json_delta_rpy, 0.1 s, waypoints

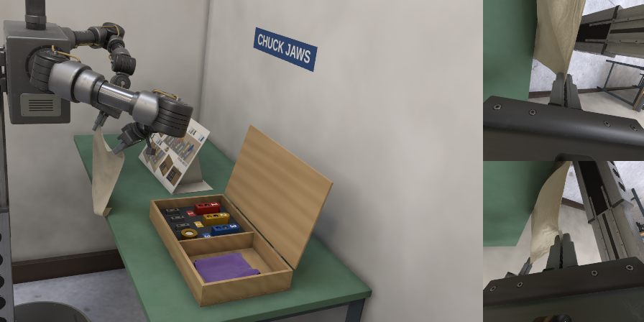R 299 -112 241, -47 52 -72, -74 -67 0, 2. L 278 179 226, -49 -23 -84, -87 1 50, 2. Base. Camera -77 -1770 880, 44 83 -35, 90 -43 12

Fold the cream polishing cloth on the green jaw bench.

{"right": {"position": {"x": 12.9, "y": -0.4, "z": -11.3}, "rotation": {"roll": 0.2, "pitch": 0.0, "yaw": 0.4}, "grip": 0.00}, "left": {"position": {"x": 13.1, "y": 0.0, "z": -11.6}, "rotation": {"roll": 0.0, "pitch": 0.2, "yaw": 0.0}, "grip": 0.00}}
